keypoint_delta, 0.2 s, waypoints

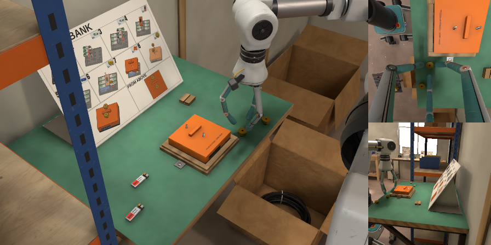R 158 680 773, 0 100 0, -39 0 92, 36, tips 0 -25 199, 21 12 199, -21 12 199. Camera 1582, 0 66 75, 100 1 0

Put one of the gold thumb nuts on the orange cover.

R500510500498501505501501497t500500499i500500499m501500499
